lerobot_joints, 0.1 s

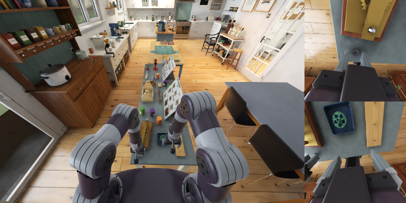R joints -12 17 38 117 1 8 11, 323 -131 134, 0 0 -100, 0 -100 0, 94. L joints -20 26 57 99 1 -2 10, 300 101 38, 0 0 -100, -15 -99 0, 38. Torso joints 805. Base. Camera 24 0 865, 72 0 -70, 0 -100 0
{"right_j1.pos": -12.4, "right_j2.pos": 17.3, "right_j3.pos": 38.0, "right_j4.pos": 116.9, "right_j5.pos": 1.2, "right_j6.pos": 7.7, "right_j7.pos": 11.3, "right_grip.pos": 100, "left_j1.pos": -20.2, "left_j2.pos": 26.3, "left_j3.pos": 57.4, "left_j4.pos": 98.8, "left_j5.pos": 1.4, "left_j6.pos": -2.4, "left_j7.pos": 10.1, "left_grip.pos": 40, "t1.pos": 805.0, "forward.pos": 0.0, "left.pos": 0.0, "turn_left.pos": 0.0}

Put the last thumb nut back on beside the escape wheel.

{"right_j1.pos": -12.4, "right_j2.pos": 17.3, "right_j3.pos": 38.0, "right_j4.pos": 116.9, "right_j5.pos": 1.2, "right_j6.pos": 7.8, "right_j7.pos": 11.3, "right_grip.pos": 100, "left_j1.pos": -20.3, "left_j2.pos": 27.2, "left_j3.pos": 57.7, "left_j4.pos": 98.0, "left_j5.pos": 1.2, "left_j6.pos": -2.7, "left_j7.pos": 10.3, "left_grip.pos": 44, "t1.pos": 805.0, "forward.pos": 0.1, "left.pos": -0.1, "turn_left.pos": 0.0}
